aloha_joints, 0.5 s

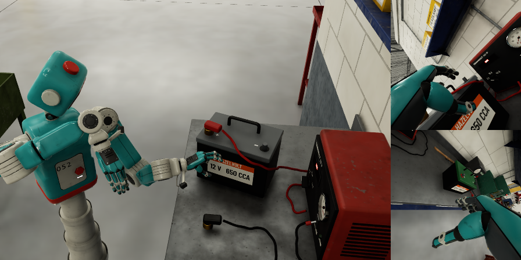R joints 125 9 -81 81 -96 97 -109, 359 31 320, 0 0 -100, 100 0 0, 63, tips 10 -8 81, 14 69 82, 3 70 83, -8 70 80, -19 69 68. L joints 27 13 2 112 -61 -74 52, 383 340 204, 42 71 -56, -12 -57 -81, 51, tips 10 0 82, 16 -61 83, 4 -61 83, -6 -27 44, -14 -26 39. Torso joints 419. Camera 1016 -254 1002, -62 50 -60, 63 78 0
[0.479, 0.227, 0.038, 1.959, -1.067, -1.300, 0.905, 0.81, 0.010, 0.000, 0.082, 0.016, -0.061, 0.083, 0.004, -0.061, 0.083, -0.006, -0.027, 0.044, -0.014, -0.026, 0.039, 2.183, 0.163, -1.414, 1.422, -1.684, 1.698, -1.897, 1.00, 0.010, -0.008, 0.081, 0.014, 0.069, 0.082, 0.003, 0.070, 0.083, -0.008, 0.070, 0.080, -0.019, 0.069, 0.068, 0.419]

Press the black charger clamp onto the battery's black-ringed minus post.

[0.528, 0.215, -0.135, 1.732, -1.184, -1.553, 1.473, 0.81, 0.010, 0.000, 0.082, 0.015, -0.061, 0.083, 0.004, -0.061, 0.083, -0.006, -0.027, 0.044, -0.014, -0.026, 0.039, 2.183, 0.162, -1.413, 1.421, -1.683, 1.698, -1.898, 1.00, 0.010, -0.008, 0.081, 0.014, 0.069, 0.082, 0.003, 0.070, 0.083, -0.008, 0.070, 0.080, -0.019, 0.069, 0.068, 0.419]
